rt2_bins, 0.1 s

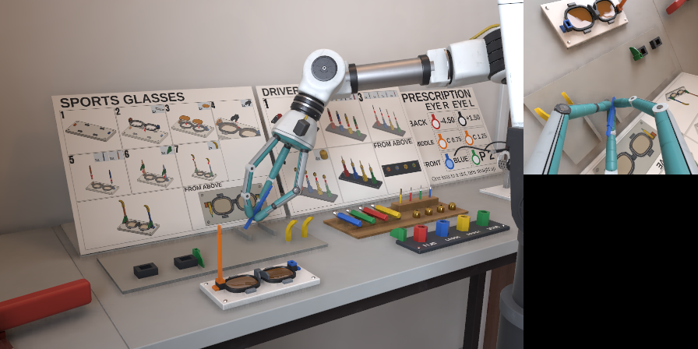R 524 65 54, 3 50 -87, 89 38 25, 2, tips 0 -5 199, 10 6 199, -4 3 199. Camera -278 584 369, 81 -54 -24, -55 -83 0

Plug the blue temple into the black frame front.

0 124 129 129 125 140 108 255 128 128 128 128 128 128 128 128 128
